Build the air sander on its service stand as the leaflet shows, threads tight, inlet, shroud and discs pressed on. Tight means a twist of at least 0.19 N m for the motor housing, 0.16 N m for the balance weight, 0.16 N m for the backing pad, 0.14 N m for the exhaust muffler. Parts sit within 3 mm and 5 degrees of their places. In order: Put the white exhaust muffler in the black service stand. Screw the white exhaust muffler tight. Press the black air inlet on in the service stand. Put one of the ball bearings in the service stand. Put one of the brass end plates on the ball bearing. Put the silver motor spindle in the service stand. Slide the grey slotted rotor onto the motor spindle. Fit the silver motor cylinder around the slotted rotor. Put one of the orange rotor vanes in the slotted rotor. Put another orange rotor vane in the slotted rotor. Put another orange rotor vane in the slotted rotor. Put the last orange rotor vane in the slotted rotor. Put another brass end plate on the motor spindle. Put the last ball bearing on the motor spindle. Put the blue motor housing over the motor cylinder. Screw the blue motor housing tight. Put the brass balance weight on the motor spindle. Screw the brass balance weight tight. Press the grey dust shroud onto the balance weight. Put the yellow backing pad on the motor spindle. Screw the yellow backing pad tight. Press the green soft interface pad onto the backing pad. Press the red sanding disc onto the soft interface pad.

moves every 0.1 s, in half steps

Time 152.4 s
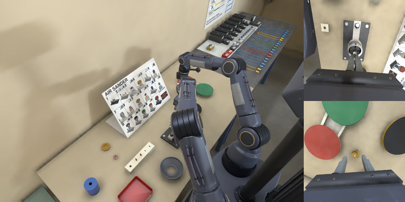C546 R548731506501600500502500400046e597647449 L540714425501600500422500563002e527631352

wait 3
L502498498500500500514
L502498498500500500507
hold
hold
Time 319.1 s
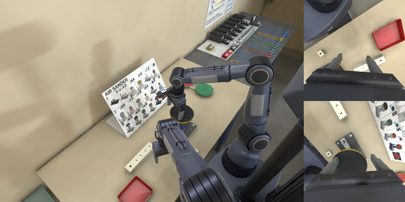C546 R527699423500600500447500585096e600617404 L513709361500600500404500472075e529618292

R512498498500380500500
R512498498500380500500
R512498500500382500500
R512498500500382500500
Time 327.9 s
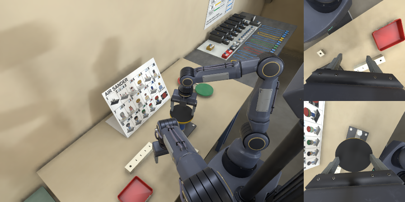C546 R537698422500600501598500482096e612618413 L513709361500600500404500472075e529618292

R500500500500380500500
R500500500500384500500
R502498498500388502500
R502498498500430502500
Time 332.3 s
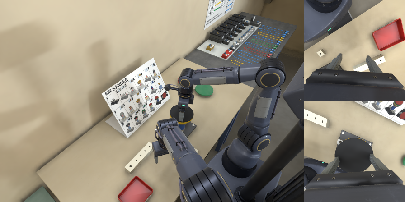C546 R537700422499600500521500598096e606615396 L513709361500600500404500472075e529618292

R504490499500454500500
R502494498500412500500
R500498500502390500500
R502500500502390500500
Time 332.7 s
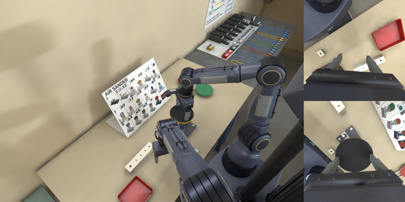C546 R537699423499600500458500591096e607615399 L513709361500600500404500472075e529618292

R502498500500388500500
R502498500500390500500
R502500500500386500500
R502500498500388500500
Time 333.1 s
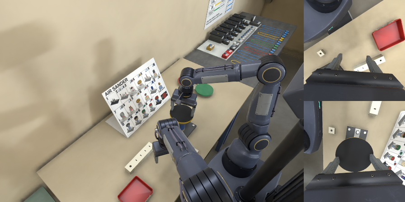C546 R537699423500600500405500531096e609616403 L513709361500600500404500472075e529618292

R502498498500390500500
R502498500500388500500
R502500500500388500500
R502500498500392500500
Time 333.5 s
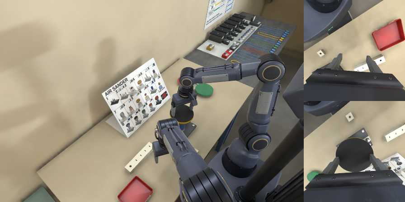C546 R537699423500600500413500450096e610616406 L513709361500600500404500472075e529618292

R502500498502388500500
R502498500502390500500
R502498500500388500500
R502498500500390500500
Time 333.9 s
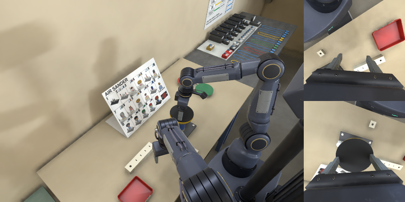C546 R537699423500600500478500402096e611617409 L513709361500600500404500472075e529618292

R502500498500390500500
R502500498502388500500
R502500500502388500500
R504498499500390500500
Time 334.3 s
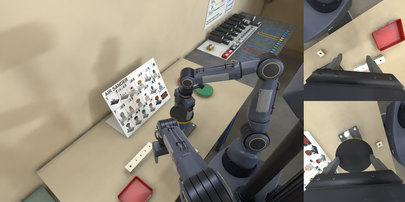C546 R537699422500600501557501418096e611618411 L513709361500600500404500472075e529618292

R502498500500388500500e500502502
R502498500500388500500
R502498498500390500500
R502498500502390500500
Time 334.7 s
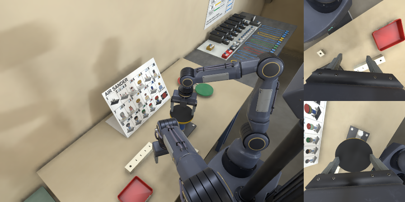C546 R537699422500600500599500487096e612618412 L513709361500600500404500472075e529618292

R502498500502388500500
R502500500500396500500
R500500500500434500500
hold
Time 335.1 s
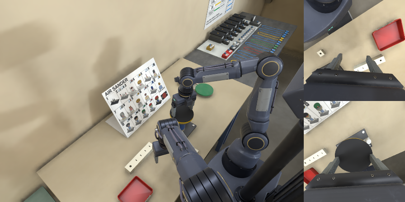C546 R537699423500600501589500546096e612619414 L513709361500600500404500472075e529618292

R502498498
hold
R502500500
R502508500
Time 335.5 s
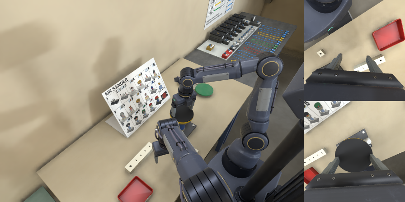C546 R537699422500600501589500546096e612619414 L513709361500600500404500472075e529618292

R502516500500508500500
R502512500500546500500
R502508500500588500500
R502508500500610500500
